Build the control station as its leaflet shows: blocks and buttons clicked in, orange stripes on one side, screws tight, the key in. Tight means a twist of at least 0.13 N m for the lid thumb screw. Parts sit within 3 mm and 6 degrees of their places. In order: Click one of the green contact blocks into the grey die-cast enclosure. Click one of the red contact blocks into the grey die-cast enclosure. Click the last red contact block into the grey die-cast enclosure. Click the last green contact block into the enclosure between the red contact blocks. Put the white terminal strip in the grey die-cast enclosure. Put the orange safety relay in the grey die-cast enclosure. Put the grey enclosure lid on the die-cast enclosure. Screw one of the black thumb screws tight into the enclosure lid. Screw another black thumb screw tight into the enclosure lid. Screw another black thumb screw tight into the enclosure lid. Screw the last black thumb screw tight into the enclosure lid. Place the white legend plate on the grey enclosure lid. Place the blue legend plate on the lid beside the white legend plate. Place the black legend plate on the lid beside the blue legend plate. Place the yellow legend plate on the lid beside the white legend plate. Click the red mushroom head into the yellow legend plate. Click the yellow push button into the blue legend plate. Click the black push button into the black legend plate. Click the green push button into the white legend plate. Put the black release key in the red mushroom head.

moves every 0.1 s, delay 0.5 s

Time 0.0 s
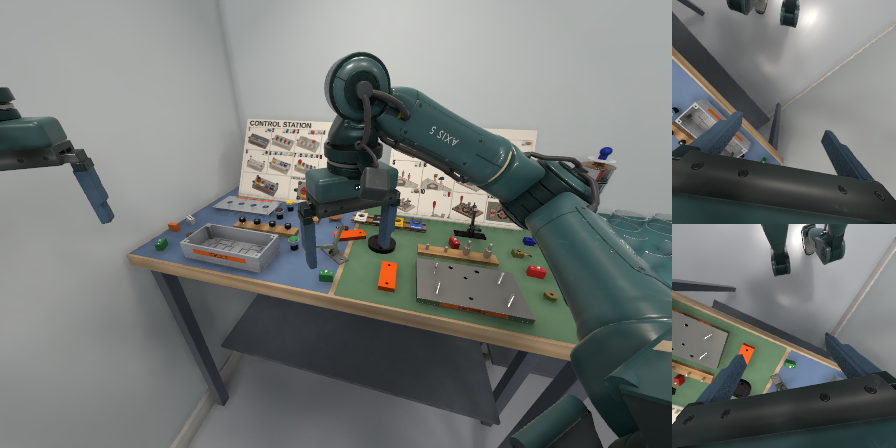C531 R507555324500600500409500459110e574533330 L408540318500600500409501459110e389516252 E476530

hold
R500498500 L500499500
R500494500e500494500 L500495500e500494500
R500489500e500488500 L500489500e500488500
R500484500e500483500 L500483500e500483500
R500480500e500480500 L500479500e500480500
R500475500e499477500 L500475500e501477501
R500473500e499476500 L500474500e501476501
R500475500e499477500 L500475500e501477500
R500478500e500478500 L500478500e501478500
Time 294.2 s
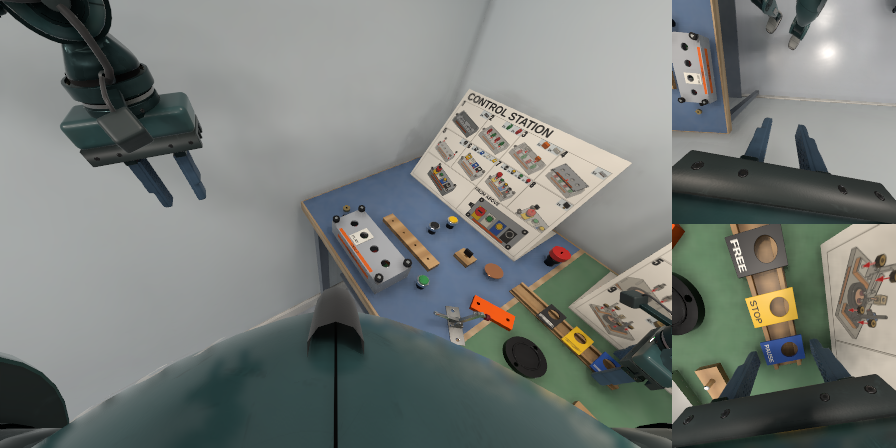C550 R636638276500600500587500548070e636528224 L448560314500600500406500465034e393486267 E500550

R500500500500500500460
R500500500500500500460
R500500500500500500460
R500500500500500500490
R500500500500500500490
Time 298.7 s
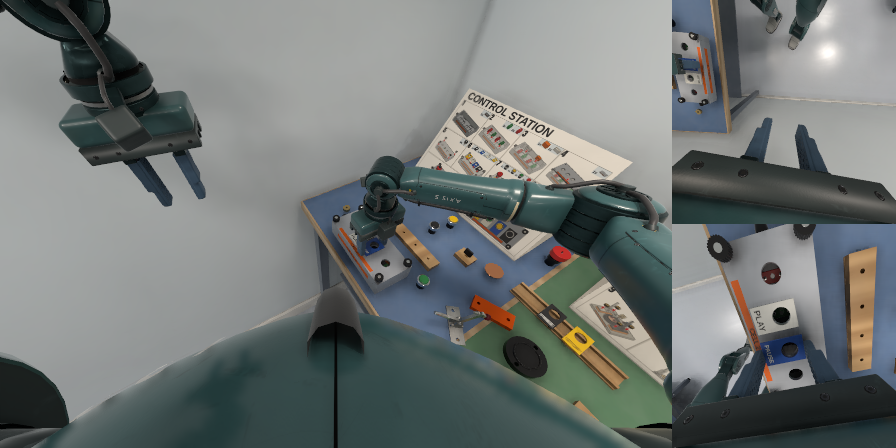C550 R524625339500600500587500548054e590560304 L448560314500600500406500465034e393486267 E500550

R501502499500499500500
R501503498
R501504498
R501504499
R501504499
R501503499
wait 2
R500500500500500500516
hold
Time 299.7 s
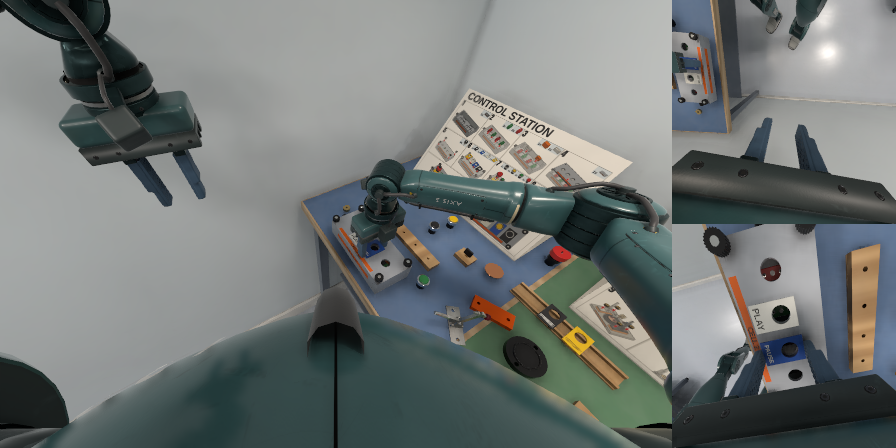C550 R524627338500600500587500549054e590561303 L448560314500600500406500465034e393486267 E500550

hold
hold
R500499500
R500492500
R501485499
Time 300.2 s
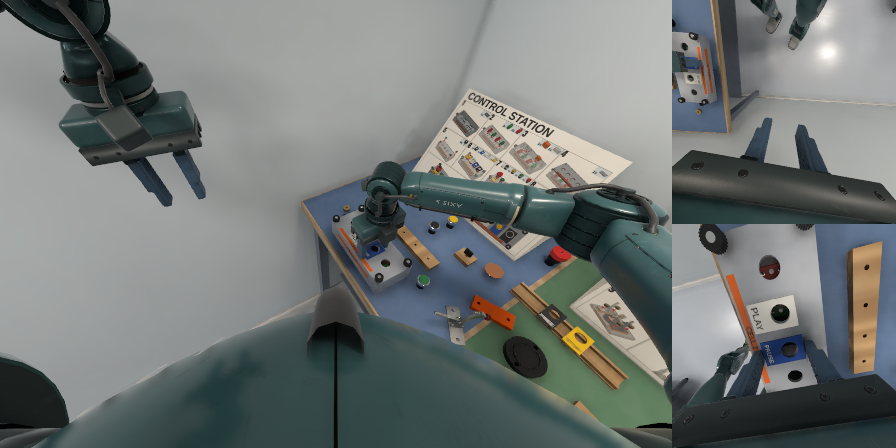C550 R525627338500600500587500549062e591561303 L448560314500600500406500465034e393486267 E500550

R511484495
R525487490
R538491486
R546495483499501500500
R550499480
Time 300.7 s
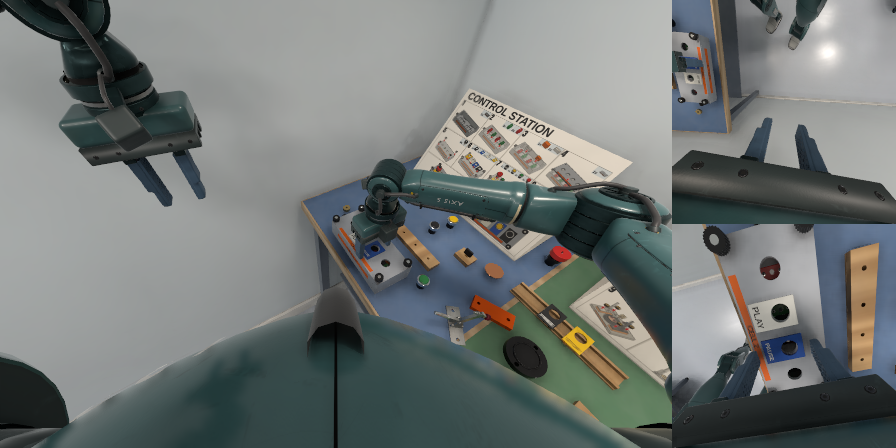C550 R525625338500600501587500549070e591561303 L448560314500600500406500465034e393486267 E500550

R554501479500501500500
R558501479
R559499480
R559497479499501500500
R558498476
